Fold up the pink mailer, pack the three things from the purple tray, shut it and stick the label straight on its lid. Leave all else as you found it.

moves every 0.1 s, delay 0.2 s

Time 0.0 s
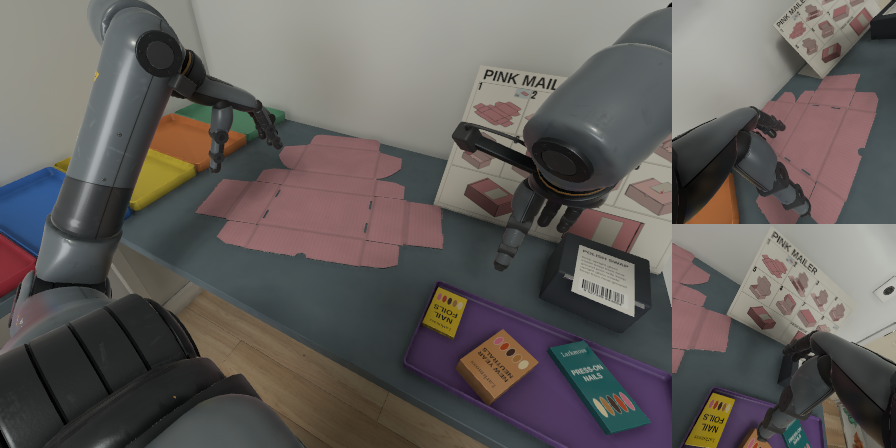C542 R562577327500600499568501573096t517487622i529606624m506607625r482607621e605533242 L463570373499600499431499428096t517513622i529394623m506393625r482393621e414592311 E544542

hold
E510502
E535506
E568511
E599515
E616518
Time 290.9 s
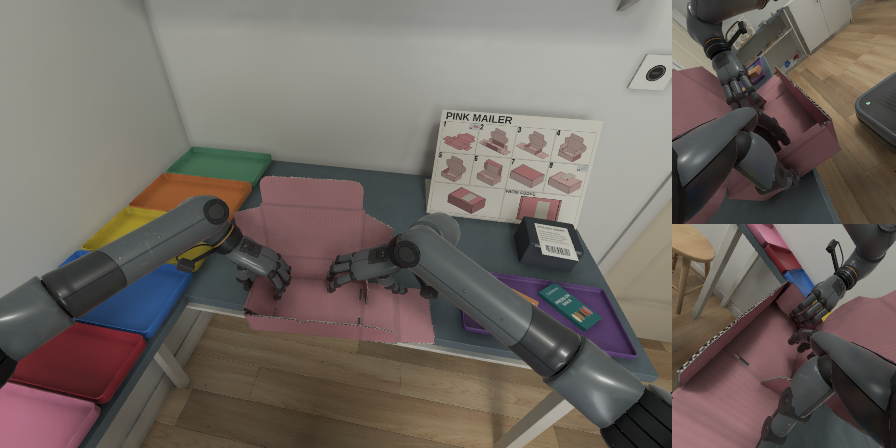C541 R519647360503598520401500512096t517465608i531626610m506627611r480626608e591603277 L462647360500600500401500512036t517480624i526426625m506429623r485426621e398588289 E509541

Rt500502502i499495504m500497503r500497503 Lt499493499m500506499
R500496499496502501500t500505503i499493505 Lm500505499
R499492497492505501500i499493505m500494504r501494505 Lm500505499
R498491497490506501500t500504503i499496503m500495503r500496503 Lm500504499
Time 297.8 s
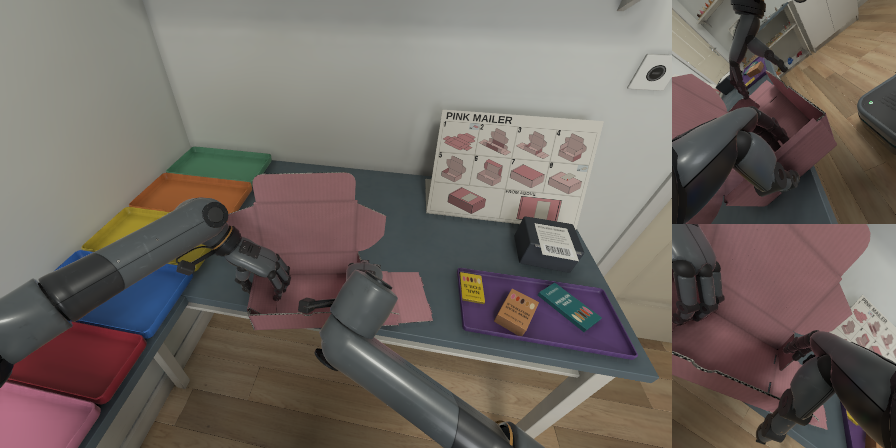C541 R510642348502600510510490599096t517485621i529609622m506609623r482610620e573621263 L462647360499600500400499506038t516481623i526426625m506426625r485426621e397588287 E509541

R490500496497494500500 L500501501500494501500i500502499
R494500498498496500500 L501501500500497500500t501498500
Lt502498500
R500500500
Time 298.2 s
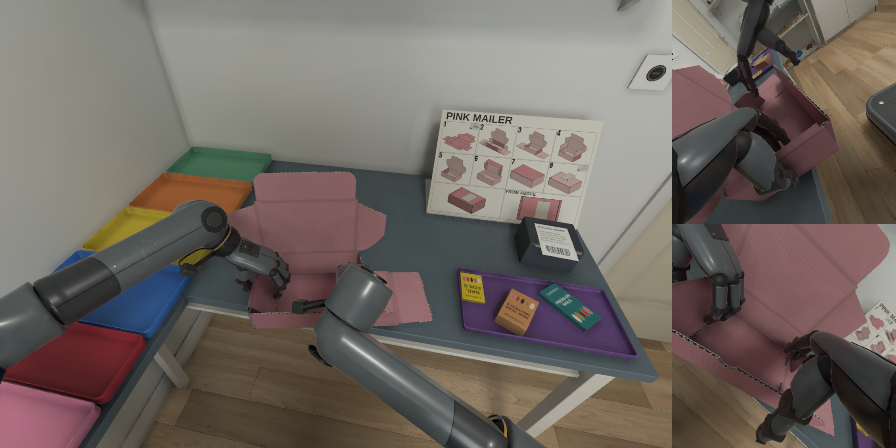C541 R506642346501600505501495600096t517485621i529609622m506609623r482610620e572621264 L462647360499600500400499497038t515480623i526427625m506425625r485426621e396588286 E509541

Lm500501500
R500501500t500502501i500497501m500498501r500496501 L500500500t502497500
R499506500499499500500t499507503i499492503m500492502r501490501 Li500501500
R498511500498498500500t499511503i499489502m500489501r501488501
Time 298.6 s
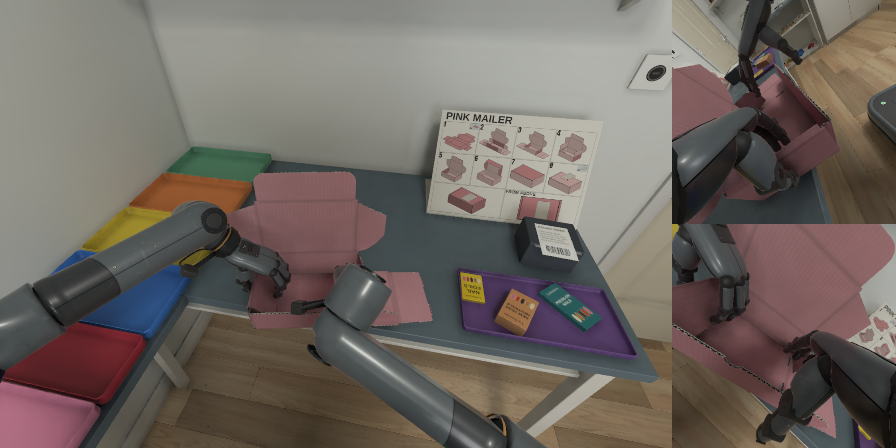C541 R506642346501600504501496600096t517485621i529608622m506609623r482609620e572621264 L462647360499600500400499497038t516481624i526427624m506426625r485426621e396588286 E509541

R497515501497497500500m500489500r501489500
R498517501497497500500t500507501i499491500m500488500r501488500
R499517501498498500500t500509500i499489500m500488500r501488500
R500517500499499500500t500511500i499489500m500489500r501494500
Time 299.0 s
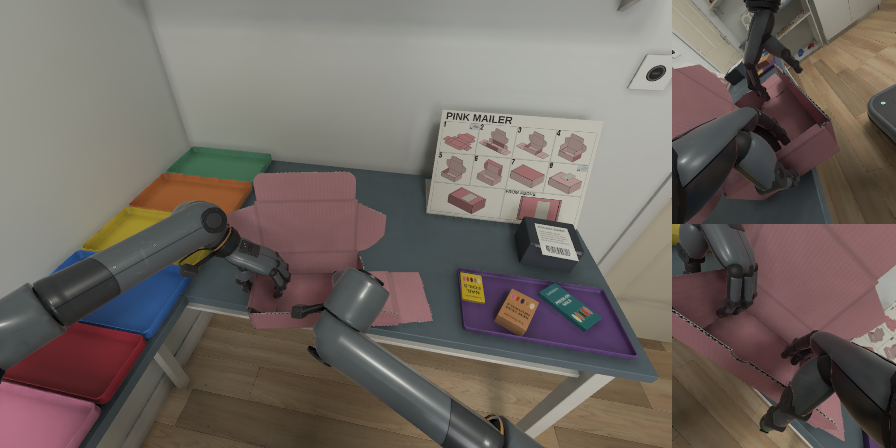C541 R505648346501600500497500600083t517496624i528596625m506596624r483595621e572621263 L462647360499600500400499497038t517481624i526426624m506426625r485426621e397588286 E509541

R500516500t500510500i499495500m500495500r500495500 Lm500501499
R500514500t500504500i500497500m500497500 Li500501500
R500508500t500499500i500499500m500499500
Rt500503500i500496500m500498500 Li500500501
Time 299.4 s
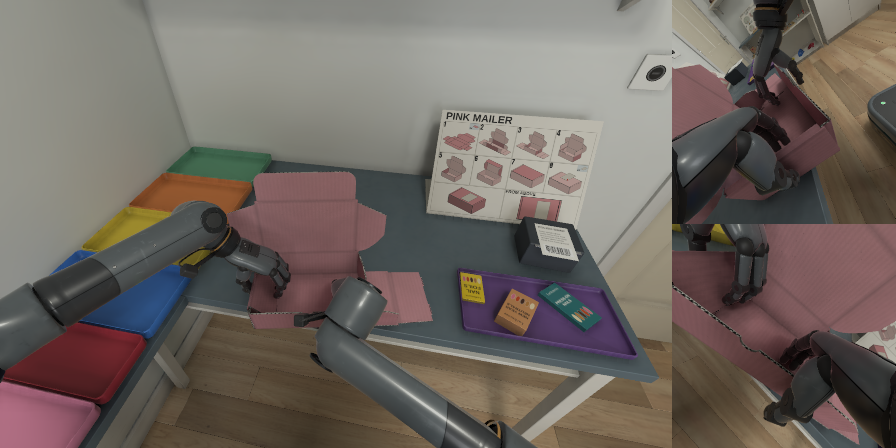C541 R505655346501600499496501600063t517507624i527586625m506586624r484586621e572622262 L462647360499600500400499497038t517481624i526426624m506426624r485426621e396588286 E509541

R500503499499500500500t500509500i499493500m500497500 Lm500501500
Rt501515499i499491500m500495500 Lt502497499
R500502499t501511499m500496500 Li500501500
R501501500495500500500t500495500i500502500m500501501
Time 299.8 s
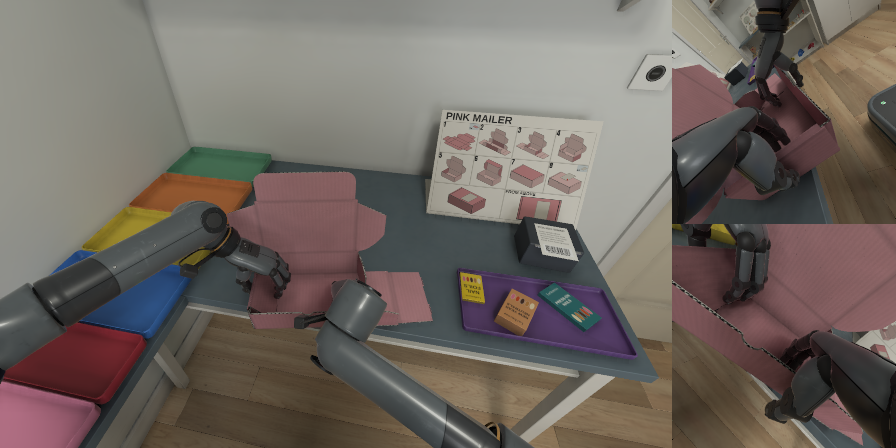C541 R505655347501600500496500600053t517514624i527583625m506584624r484585621e572622262 L462647361499600500400499497038t517481624i526426625m506426624r485426621e397588286 E509541

R501500501492500500500e497496511
R500499501490500499500i500505500e496493515 Lt501497500
R500499502488500499500t500496500i500505500m500503500e497490518 Li500501499
R500500503488500500500m500503500e499487521 Lt500497500m500500501
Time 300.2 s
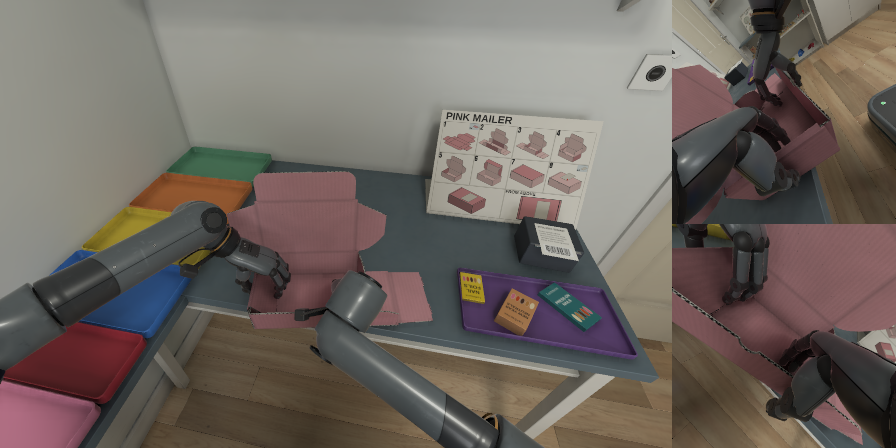C541 R505654347501600491496509600057t517510624i527583625m506583625r484585621e571620266 L462647361499600500400499497038t518481623i526426625m506426624r485426621e396588287 E509541

R501500503488500499500i500504500m500503500e498488519
R501500503489499499500m500503500e496490516
R501501503490500499500e497491514
R501502502i500504500e498494508
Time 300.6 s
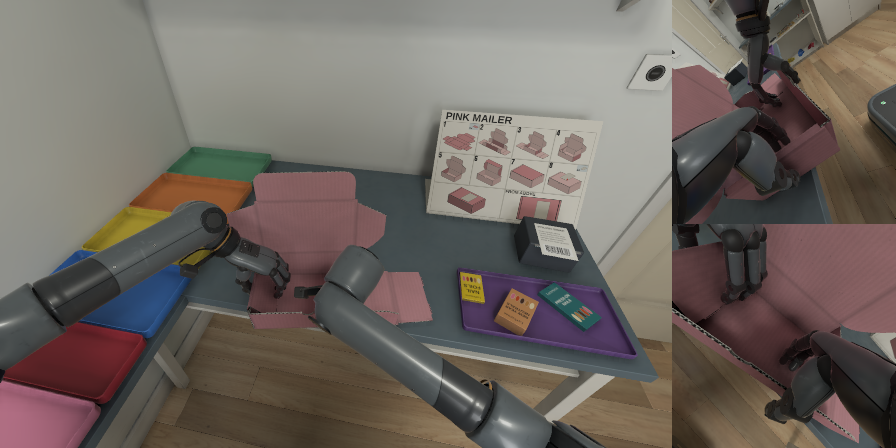C541 R505652348502597475496525597060t517509624i527584624m506585624r484585621e570615274 L462647361499600500400499497038t517480623i526426624m506426625r485426621e397588287 E509541

R501503501497500500500 Lt500497500
R501503500
Ri500505501m500501501 Lm500501499
hold
